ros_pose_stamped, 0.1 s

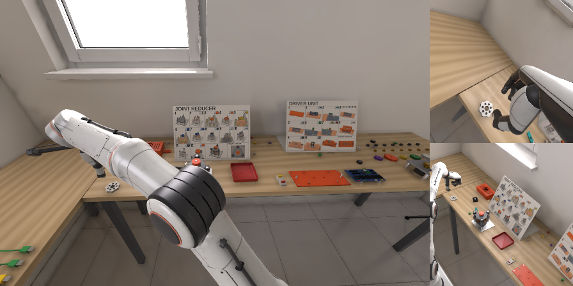R 552 595 113, 0 -1 -100, 92 38 0, 31, tips 22 30 166, 22 103 165, 9 62 105, -14 56 93, -30 55 84. Base. Camera 30 155 585, 83 -4 -56, -5 -100 0
pose: {position: {x: 0.5518, y: 0.5947, z: 0.1130}, orientation: {x: 0.555, y: 0.832, z: -0.003, w: 0.002}}
gripper: {position: 0.0313}
thumb: {thumb_x: 0.0217, thumb_y: 0.0298, thumb_z: 0.1664}
index: {index_x: 0.0219, index_y: 0.1027, index_z: 0.1652}
middle: {middle_x: 0.0088, middle_y: 0.0622, middle_z: 0.1046}
ring: {ring_x: -0.0141, ring_y: 0.0564, ring_z: 0.0933}
little: {little_x: -0.0298, little_y: 0.0554, little_z: 0.0840}
base: {forward: 0.0000, left: 0.0000, turn_left: 0.000}

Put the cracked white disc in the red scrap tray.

pose: {position: {x: 0.5525, y: 0.5940, z: 0.0708}, orientation: {x: 0.556, y: 0.831, z: 0.005, w: -0.001}}
gripper: {position: 0.0290}
thumb: {thumb_x: 0.0217, thumb_y: 0.0268, thumb_z: 0.1634}
index: {index_x: 0.0219, index_y: 0.1057, index_z: 0.1652}
middle: {middle_x: 0.0088, middle_y: 0.0622, middle_z: 0.1056}
ring: {ring_x: -0.0141, ring_y: 0.0574, ring_z: 0.0943}
little: {little_x: -0.0298, little_y: 0.0554, little_z: 0.0850}
